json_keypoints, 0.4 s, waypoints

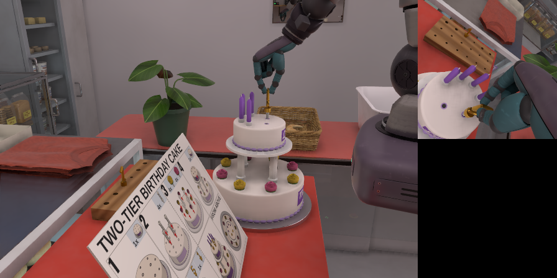R 401 -181 326, -1 -3 -100, 99 17 -1, 0, tips 15 37 124, 16 55 125, 6 45 63, -10 43 56, -22 42 51. Base. Camera 107 727 539, 43 -83 -35, -89 -45 -2
{"arm": {"points": [402.0, -177.1, 446.2, 391.0, -182.4, 326.4, 410.7, -179.1, 326.1], "thumb": [14.8, 36.8, 124.1], "index": [16.3, 54.5, 125.1], "middle": [6.3, 45.1, 63.0], "ring": [-10.1, 43.2, 55.8], "little": [-22.0, 41.7, 50.5]}, "base": [0.0, 0.0, 0.000]}

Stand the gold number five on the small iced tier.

{"arm": {"points": [402.1, -177.1, 434.8, 391.1, -182.6, 315.1, 410.8, -179.3, 314.8], "thumb": [16.0, 47.8, 120.8], "index": [18.0, 44.5, 121.4], "middle": [6.3, 44.5, 63.1], "ring": [-10.4, 42.6, 56.0], "little": [-21.6, 41.7, 50.4]}}
